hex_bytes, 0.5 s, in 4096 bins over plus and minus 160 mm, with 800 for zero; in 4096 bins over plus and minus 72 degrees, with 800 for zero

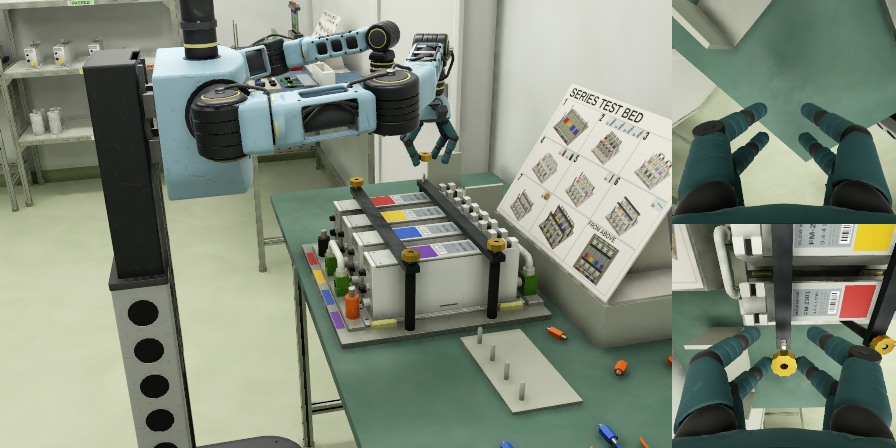R 180 444 1415, -1 100 -1, -98 -1 -21, 47, tips 19 -32 131, 19 31 131, -19 20 130, -19 -20 130. L 100 449 1683, -2 100 2, -50 1 -86, 33, tips 19 25 131, 19 -25 131, -19 -25 132, -19 25 131. Base. Camera 645, -1 39 92, 100 3 0

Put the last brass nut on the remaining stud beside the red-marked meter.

8068068098008008009638008008008008008008008008008008008008028047FE800800800B2C800800800800800800800800800800800800800800800
